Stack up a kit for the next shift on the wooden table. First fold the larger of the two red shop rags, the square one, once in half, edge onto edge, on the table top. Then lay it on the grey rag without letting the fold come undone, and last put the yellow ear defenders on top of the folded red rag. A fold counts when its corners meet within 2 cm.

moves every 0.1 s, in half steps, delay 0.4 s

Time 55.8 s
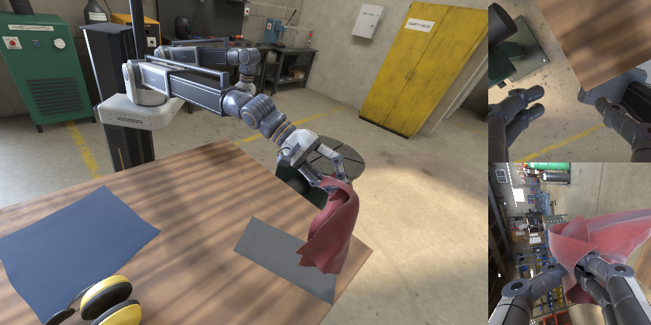C537 R561575339576531443475595519000t500493646i512506647m488504648e499558393 L512610492500600500401500483058t500538646i512463647m488463646e494554508

hold
hold
hold
hold
R496496506500500502500
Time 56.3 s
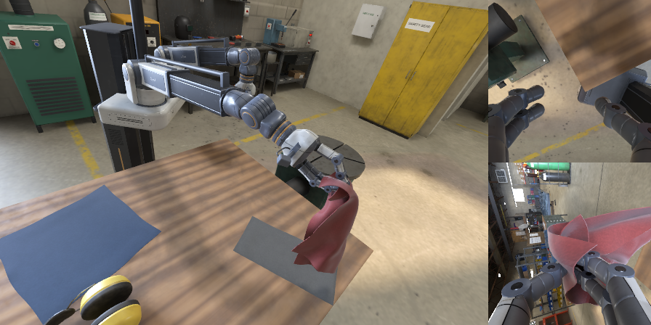C537 R561575339576531443475595519000t500493646i512506647m488504648e499558393 L512610492500600500401500483058t500538646i512463647m488463646e494554508

R484492520498496516500
R473488536498492530500
R465484547499490538500
R465486549499490538500
R467486548499488538500
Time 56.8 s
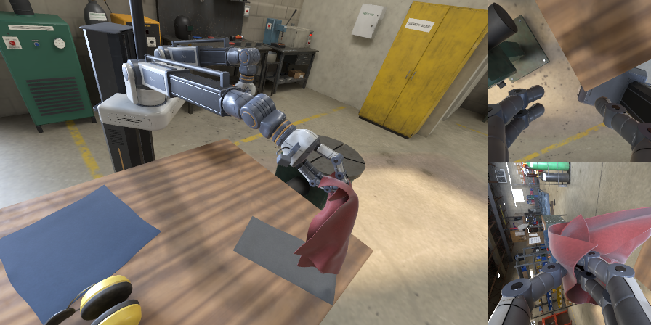C537 R561575339575533443473595519000t500493646i512506647m488504648e499558393 L512610492500600500401500483058t500538646i512463647m488463646e494554508

R467488546499486538500
R467486546501486538500
R467486546501484538500
R467486546503484538500
R467488546503482538500
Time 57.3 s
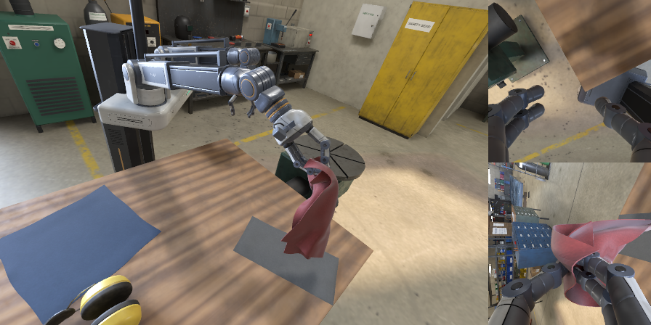C537 R553573350567555449443581514000t500493646i512506647m488504648e496546400 L512610492500600500401500483058t500538646i512463647m488463646e494554508

R469488546505482536500
R469488546505480536500
R467488546506480534500
R467488546506478534500
R469488546506478534500
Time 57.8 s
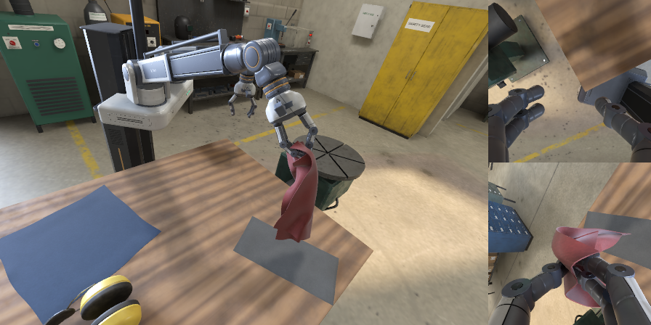C537 R544571362552575459419558504000t500493646i512506647m488504648e496534405 L512610492500600500401500483058t500538646i512463647m488463646e494554508

R469488546508476534500
R469490546506476530500
R469492550506474526500
R469492554502470522500
R471492556500468518500
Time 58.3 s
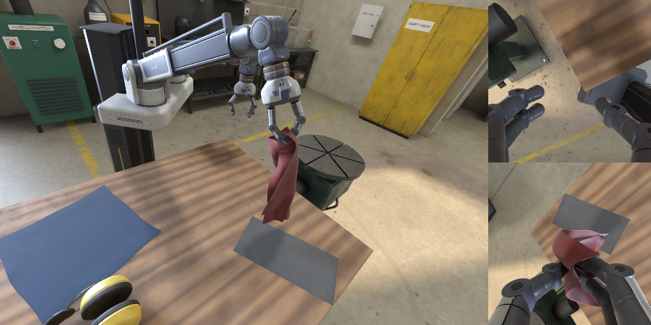C537 R537570372536588470407535492000t500493646i512506647m488504648e499524408 L512610492500600500401500483058t500538646i512463647m488463646e494554508

R471494560498464514500
R473496562496462510500
R473498564496462508500
R473498564496462508500
R473496564494462508500
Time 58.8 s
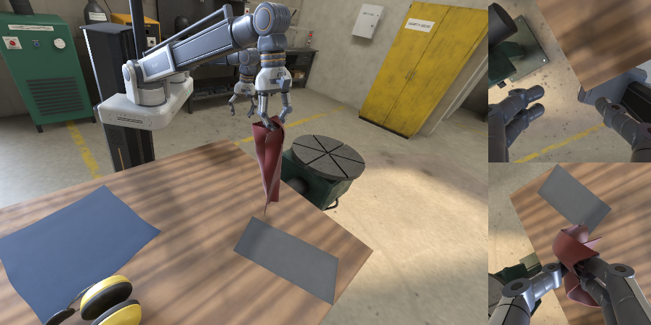C537 R529568387521596481407514467000t500493646i512506647m488504648e500519414 L512610492500600500401500483058t500538646i512463647m488463646e494554508

R473496564494462506500
R473496566494462506500
R473496564494462506500
R473498564494460506500
R473498564494460506500
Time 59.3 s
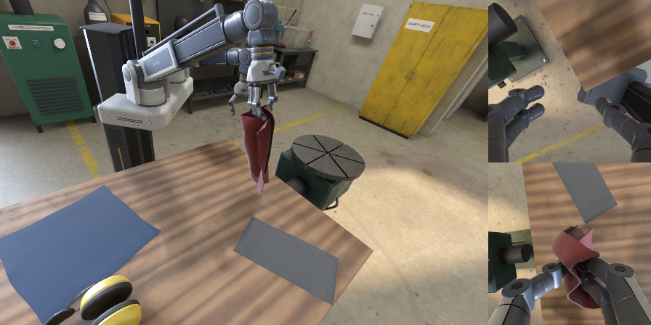C537 R522568402520596483422505437000t500493646i512506647m488504648e494520426 L512610492500600500401500483058t500538646i512463647m488463646e494554508

R473498564494462506500
R473496564494462506500
R475498564496460506500
R473496564496460506500
R473496564494462506500
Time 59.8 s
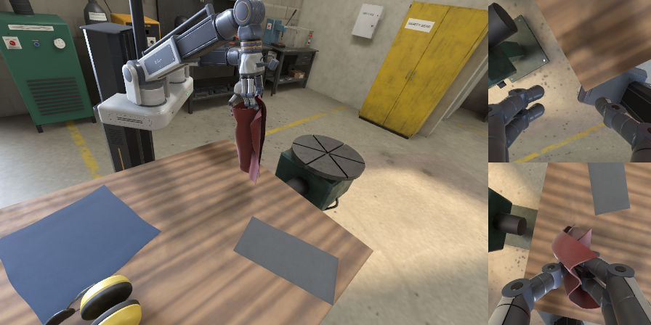C537 R517569417521597485445499416000t500493646i512506647m488504648e487521440 L512610492500600500401500483058t500538646i512463647m488463646e494554508

R473498564494462506500
R475498564494462506500
R473498564494460504500
R473498564494460504500
R475498560496464504500
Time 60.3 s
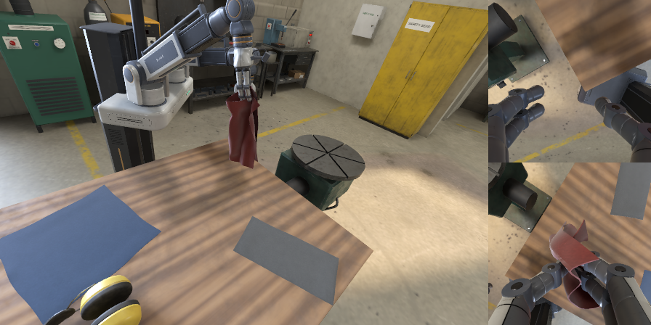C537 R510568435521597487480491402000t500493646i512506647m488504648e480522453 L512610492500600500401500483058t500538646i512463647m488463646e494554508

R485496538498476504500
R492496516
hold
hold
hold
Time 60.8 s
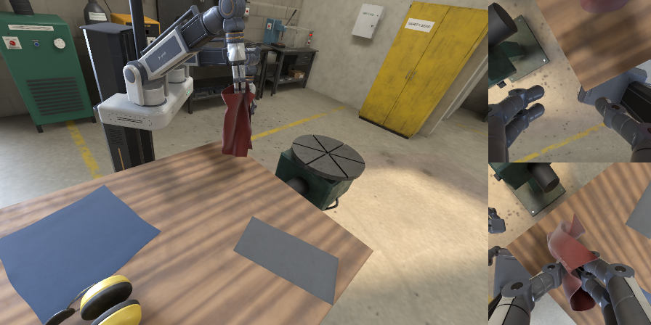C537 R504569450521597489513486402000t500493646i512506647m488504648e474523466 L512610492500600500401500483058t500538646i512463647m488463646e494554508

hold
hold
hold
hold
hold
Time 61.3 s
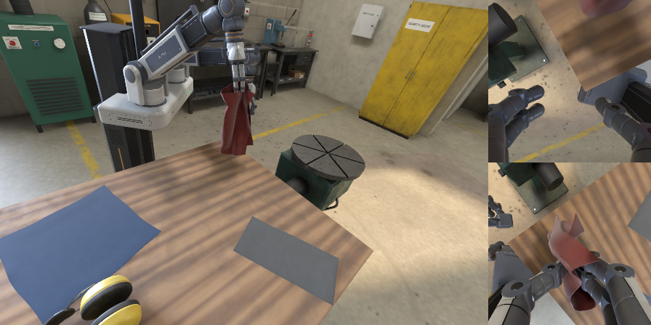C537 R504568451520597490515487402000t500493646i512506647m488504648e473523467 L512610492500600500401500483058t500538646i512463647m488463646e494554508

hold
hold
hold
hold
hold
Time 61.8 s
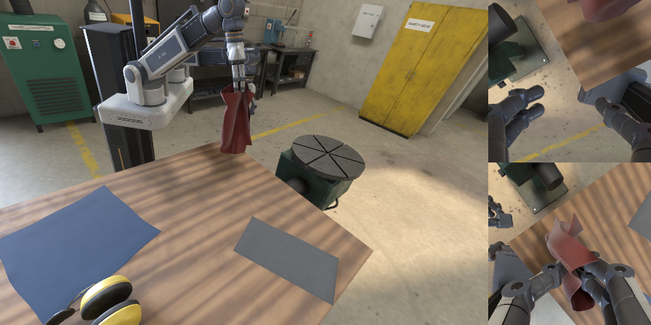C537 R504568451520597490515487402000t500493646i512506647m488504648e473523467 L512610492500600500401500483058t500538646i512463647m488463646e494554508

hold
hold
hold
hold
hold
